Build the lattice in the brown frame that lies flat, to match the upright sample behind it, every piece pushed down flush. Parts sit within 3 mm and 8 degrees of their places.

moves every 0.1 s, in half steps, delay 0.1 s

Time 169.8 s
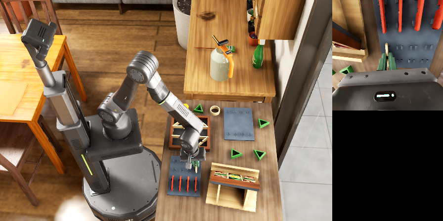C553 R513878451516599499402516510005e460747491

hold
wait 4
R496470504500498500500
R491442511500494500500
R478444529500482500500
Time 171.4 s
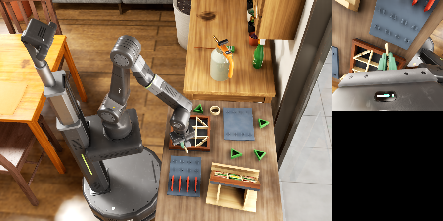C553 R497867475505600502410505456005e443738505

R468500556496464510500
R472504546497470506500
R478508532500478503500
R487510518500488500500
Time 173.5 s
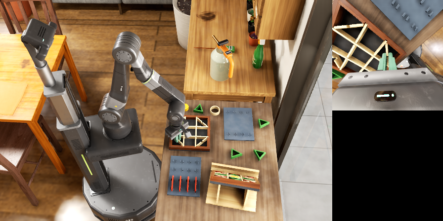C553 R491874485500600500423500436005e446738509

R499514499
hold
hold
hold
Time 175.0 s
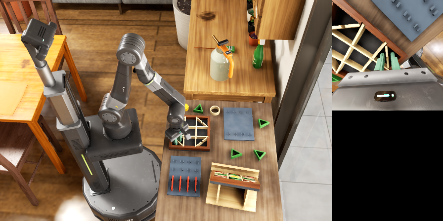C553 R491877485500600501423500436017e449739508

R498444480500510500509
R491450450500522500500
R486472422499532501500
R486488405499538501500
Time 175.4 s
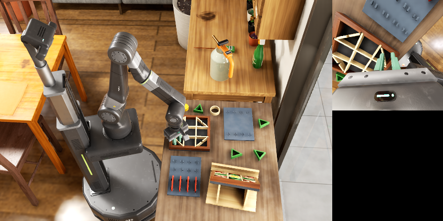C553 R489868475500600501415500448026e441737506

R485496404500538500500
R482500403500538500500
R482502406497538500500
R486502405497540500500
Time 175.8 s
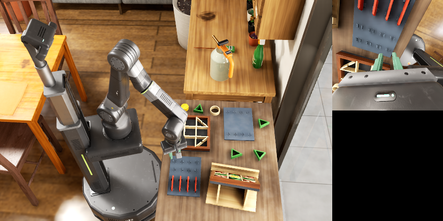C553 R487868456500600501404500471026e443738499

R489504405499540501500
R488506409499538501500
R486508416499534501500
R489510436499524499500
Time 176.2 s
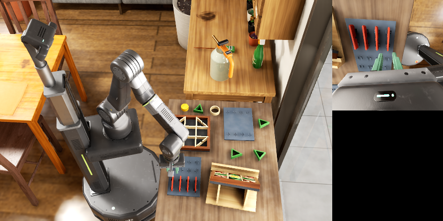C553 R484869434500600501400499502026e447743485

R492514460499516499500
R498510483
hold
R499498501
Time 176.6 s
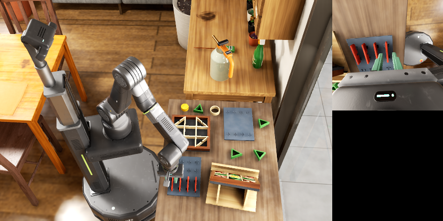C553 R483871428500600501400500509026e449745481

hold
R499500501
R501512504
R501524504500502500500
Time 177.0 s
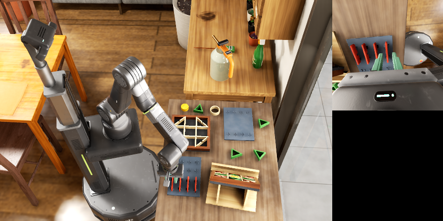C553 R483871428500600500400500509026e448745481

R503526503
R501522501500500500474
R500516503
hold
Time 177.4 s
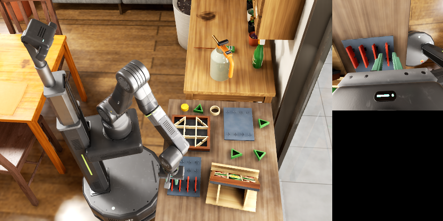C553 R483877429500600501400500510026e452747479

R499502501
R499500501
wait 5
R500470503500502500500
R503442511500504500500
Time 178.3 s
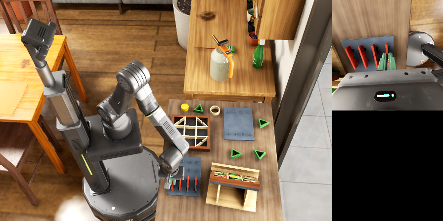C553 R483877429500600501400500510005e451746480

R506444544500516500500
R510464577500530500500
R512482594500536500500
R514492595500536500500
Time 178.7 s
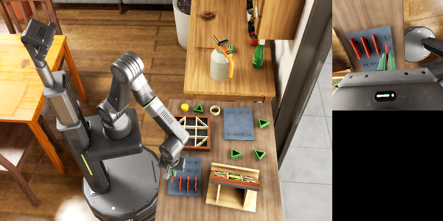C553 R485867437500600500402500522005e446742488

R512498594500536500500
R511500595501536499500
R511500595501538499500
R511500595501538499500
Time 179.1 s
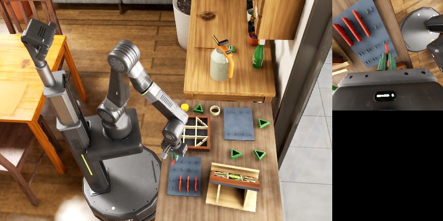C553 R488867460500600500414500551005e442738502

R511500595500536500500
R509502591500534500500
R508504575501530499500
R506506552503522500500
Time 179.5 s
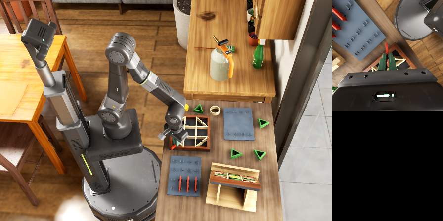C553 R490867478500600499428500570005e439736508

R504508527
R501512510
R500510503
R500508500
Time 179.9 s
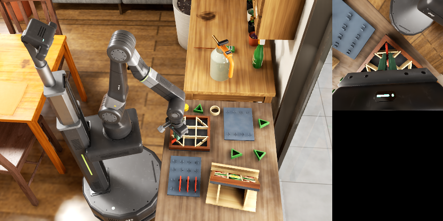C553 R491869485500600500435499576005e441737510

R500504500
hold
R499498501499502499500
hold
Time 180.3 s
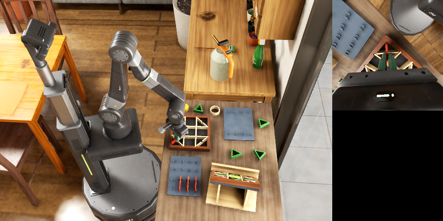C553 R491870485500600500435500576005e441737510

R499500501500500500500
hold
hold
hold
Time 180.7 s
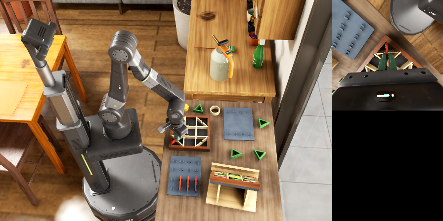C553 R491870485500600500436500576005e441737510

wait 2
R500502500
R500504500
R500508500
R500510500
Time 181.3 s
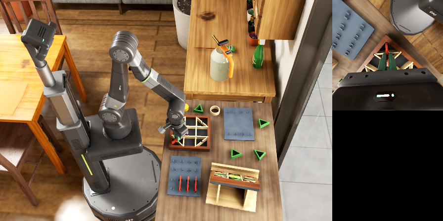C553 R491871485500600500436500576005e442737510

R499514499
R499514499
R499510501
hold
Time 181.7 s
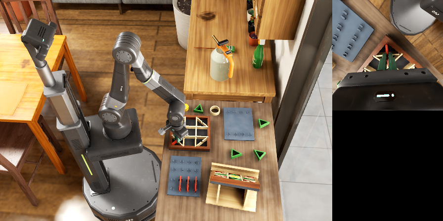C553 R491874485500600500436500577005e446738509

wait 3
R500498500500500500514
R500498500500500500510
hold
hold
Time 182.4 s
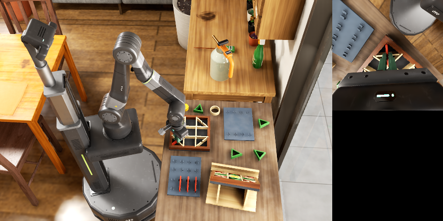C553 R491874485500600500436500576010e445738509

R499494501
R499486501
R499484501500500500485
R500490500
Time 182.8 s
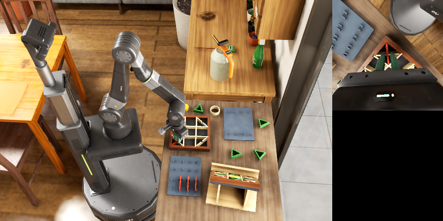C553 R491872485500600500436500576005e443737510

R500496500
hold
R499504501
R499512501
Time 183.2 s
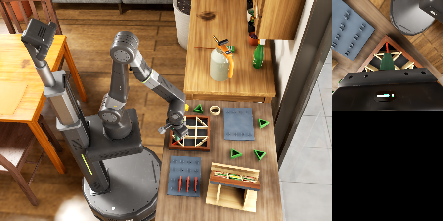C553 R491871485500600500436500576000e443737509

R499518501
R500518500
R500512500
hold
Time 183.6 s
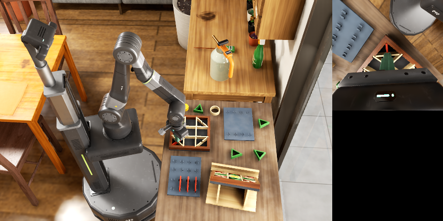C553 R491874485500600500436500576000e446738509

hold
R499482487500494500500
R498462469500488500526
R498462441500478500500
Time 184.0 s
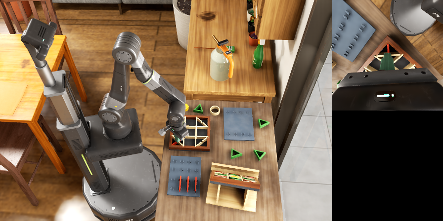C553 R491870482500600500432500574000e443737508

R499476418500468500500
R501490405500464500500
R503498402500462500500
R503502402500462500500
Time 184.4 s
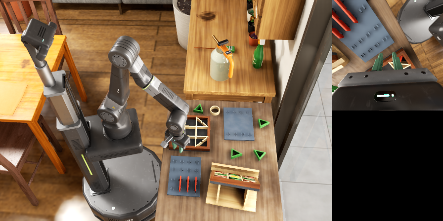C553 R492867463500600501416499554026e445739500

R502500404497464500500
R501498405497464500500
R500496408497462500500
R500500411500464500500
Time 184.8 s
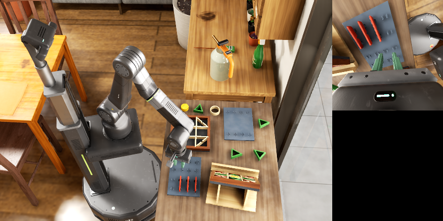C553 R492867444500600501405500532026e448741493

R500506419500468500500
R498514441499476501500
R498514466497486500500
R497508486499494499500
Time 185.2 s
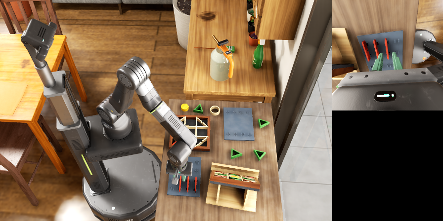C553 R492870428500600501401500511026e453746481

R499502496
hold
hold
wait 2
R498512504
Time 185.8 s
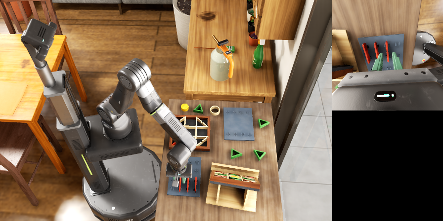C553 R492870428500600501401500510026e453747481

R498526504
R500530503
R500526503500500500474
R499516501
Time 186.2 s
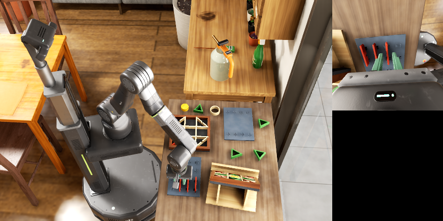C553 R492876428500600501401500510026e456749479

R499508501
R499504501
hold
R499500501
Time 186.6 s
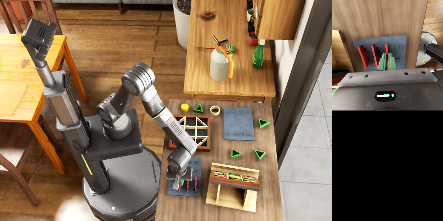C553 R492877428500600501400500510005e457749478

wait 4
R500470503
R504444513500502500500
R515446547500512500500
R528466581500522500500
R535482600500526500500
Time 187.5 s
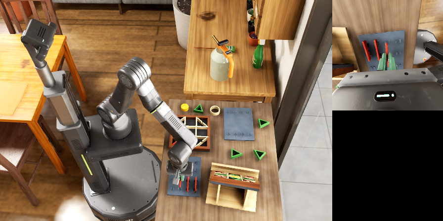C553 R495868434500600501401500516005e452744487

R537490605500526500500
R536498607500526500500
R535502608501526499500
R535504605501528499500
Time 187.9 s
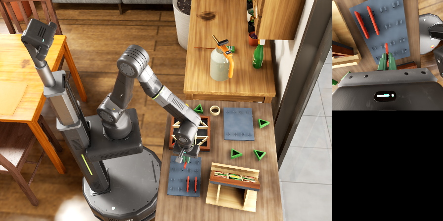C553 R502867454500600500406500533005e452742496

R536502601501528499500
R536500601501528499500
R537498605501528499500
R540498605500526500500
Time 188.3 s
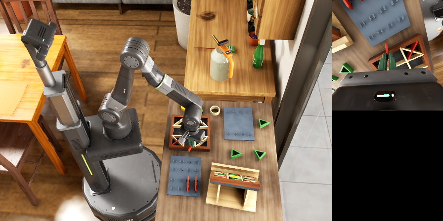C553 R510867479500600500416500554005e453741508

R542500604501526501500
R542500604503528500500
R539502604501528499500
R531502587501522499500
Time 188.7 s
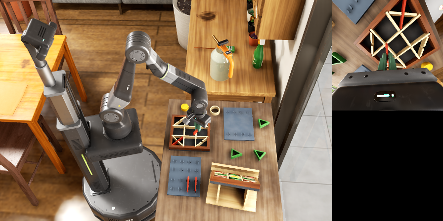C553 R519867502500600500429500570005e457742517

R521504560501514499500
R512508530501508499500
R504512510
R500510500
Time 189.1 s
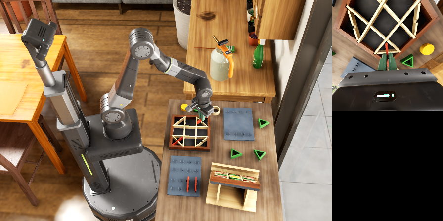C553 R523869513500600500436500576005e459744521

R499506496
R497502497
hold
hold
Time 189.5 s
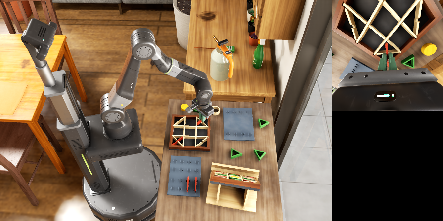C553 R523870513500600500436500576005e460744521

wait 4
R500500500
R501502499
R500506497
R499510499
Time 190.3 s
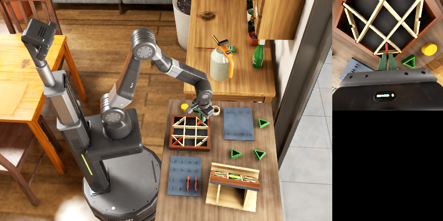C553 R524871513500600500436500576005e461744521

R497512500
R499514499
hold
hold
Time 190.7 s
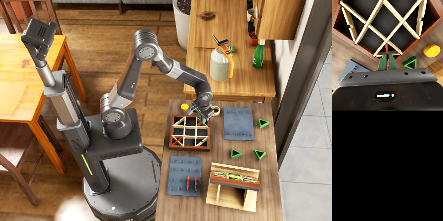C553 R524874512500600500436500576005e463745521

hold
R499500501
hold
hold
hold
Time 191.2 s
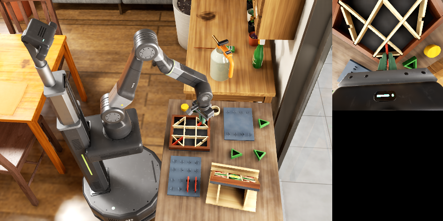C553 R524874512500600500436500576005e463746521

R499498499500500500514
R499498499500500500510
hold
hold
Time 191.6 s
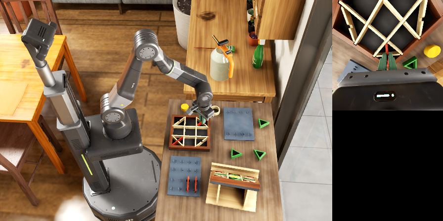C553 R524874512500600500435500576015e463746521

hold
hold
R499498501
R499490501
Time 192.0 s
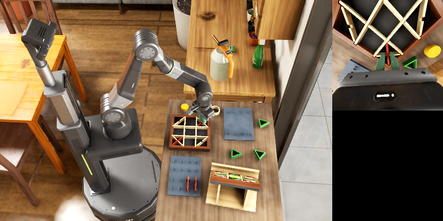C553 R524874512500600500436500576015e463746521

R499482501500500500485
R499486501
hold
R497506500
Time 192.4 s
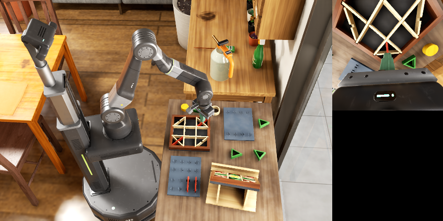C553 R524872513500600500435500576000e461745521

R494514500
R497516500
R500514500
R499508499
